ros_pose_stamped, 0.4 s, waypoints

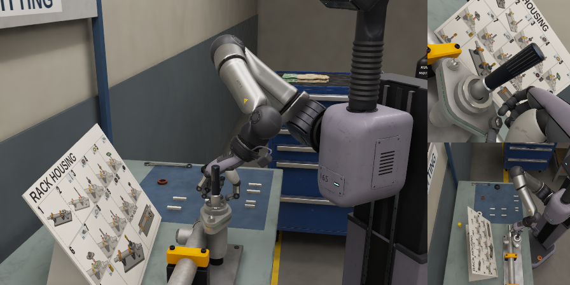R 385 -55 137, 0 0 -100, 87 -49 0, 15, tips 14 20 91, 14 59 91, 5 36 62, -8 34 55. Base. Camera 782 759 572, -41 -86 -31, -90 43 -1
pose: {position: {x: 0.3853, y: -0.0546, z: 0.1370}, orientation: {x: -0.864, y: -0.503, z: 0.001, w: 0.001}}
gripper: {position: 0.0146}
thumb: {thumb_x: 0.0143, thumb_y: 0.0202, thumb_z: 0.0905}
index: {index_x: 0.0141, index_y: 0.0586, index_z: 0.0914}
middle: {middle_x: 0.0051, middle_y: 0.0363, middle_z: 0.0624}
ring: {ring_x: -0.0083, ring_y: 0.0341, ring_z: 0.0554}
base: {forward: 0.0000, left: 0.0000, turn_left: 0.000}

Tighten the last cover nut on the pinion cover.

pose: {position: {x: 0.3861, y: -0.0561, z: 0.1372}, orientation: {x: -0.723, y: -0.690, z: 0.000, w: 0.001}}
gripper: {position: 0.0151}
thumb: {thumb_x: 0.0143, thumb_y: 0.0200, thumb_z: 0.0905}
index: {index_x: 0.0146, index_y: 0.0588, index_z: 0.0914}
middle: {middle_x: 0.0050, middle_y: 0.0361, middle_z: 0.0627}
ring: {ring_x: -0.0083, ring_y: 0.0341, ring_z: 0.0555}
base: {forward: -0.0001, left: 0.0001, turn_left: 0.000}
